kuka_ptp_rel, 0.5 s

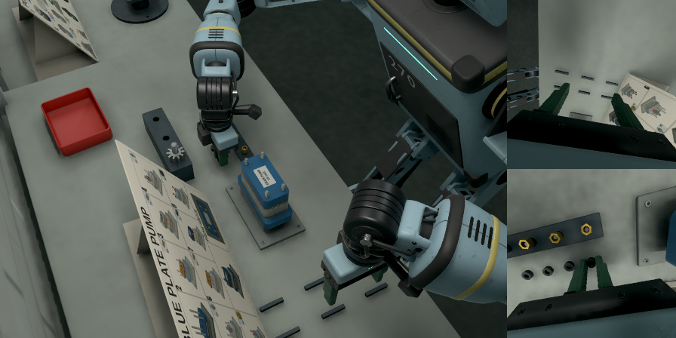R joints 103 34 -90 97 -100 85 -117, 507 -154 15, 0 0 -100, -1 100 0, 17. L joints 121 60 -82 106 97 -102 -42, 473 324 197, 0 0 -100, 100 1 0, 78. Torso joints 430. Base. Camera 775 598 992, -26 -55 -79, -90 44 -1

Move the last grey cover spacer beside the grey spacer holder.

R: PTP_REL {A1 -0.04, A2 0.01, A3 -0.01, A4 -0.07, A5 -0.02, A6 -0.06, A7 -0.10}
R: GRIP(29.9)
L: PTP_REL {A1 -0.26, A2 -2.93, A3 0.38, A4 0.79, A5 0.30, A6 0.13, A7 3.75}
